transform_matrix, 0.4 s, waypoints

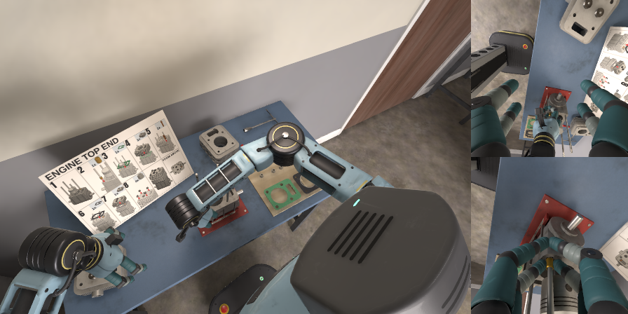R 395 38 126, 14 -32 -94, 92 39 0, 0, tips 19 -6 130, 19 6 130, -19 12 131, -19 -11 131. L 363 274 282, 3 -20 -98, 99 14 0, 82, tips 19 49 131, 19 -49 131, -19 -49 131, -19 49 131. Base. Camera 135 154 923, 41 -35 -84, -58 -81 6
right matrix: -0.370 0.919 0.137 0.395 0.862 0.394 -0.320 0.038 -0.348 0.000 -0.938 0.126; gripper: 0.000; thumb: 0.019 -0.006 0.130; index: 0.019 0.006 0.130; middle: -0.019 0.012 0.131; ring: -0.019 -0.011 0.131
left matrix: -0.134 0.991 0.027 0.363 0.970 0.136 -0.201 0.274 -0.203 -0.001 -0.979 0.282; gripper: 0.082; thumb: 0.019 0.049 0.131; index: 0.019 -0.049 0.131; middle: -0.019 -0.049 0.131; ring: -0.019 0.049 0.131
base: 0.000 0.000 0.000

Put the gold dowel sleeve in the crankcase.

right matrix: -0.371 0.919 0.135 0.396 0.863 0.395 -0.317 0.038 -0.344 -0.001 -0.939 0.126; gripper: 0.028; thumb: 0.019 -0.022 0.131; index: 0.019 0.022 0.131; middle: -0.019 0.024 0.132; ring: -0.019 -0.024 0.132
left matrix: -0.134 0.991 0.026 0.363 0.970 0.136 -0.200 0.274 -0.202 -0.001 -0.979 0.282; gripper: 0.083; thumb: 0.019 0.050 0.131
